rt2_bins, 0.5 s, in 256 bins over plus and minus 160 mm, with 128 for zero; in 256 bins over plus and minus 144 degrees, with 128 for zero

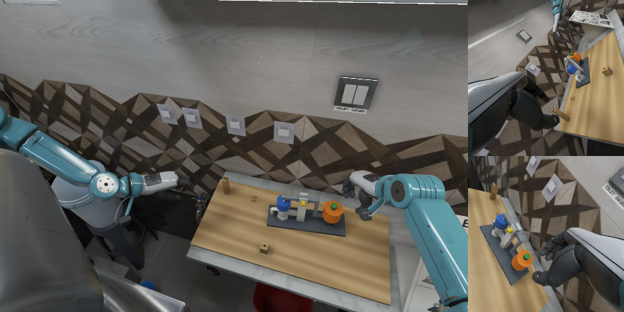R 519 -385 209, 2 3 -100, 87 50 3, 35, tips 15 22 124, 24 72 125, 7 72 126. L 427 82 199, 36 -22 -91, -57 71 -40, 20, tips 15 -23 124, 15 -72 126, 7 -43 74. Base. Camera 57 -273 848, 62 29 -73, 33 -94 -9

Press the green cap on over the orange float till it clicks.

0 122 121 131 128 128 128 163 128 128 128 128 128 128 128 128 128 128 128 128 128 128 128 201 128 128 128 128 128 128 128 128 128 128 128 128
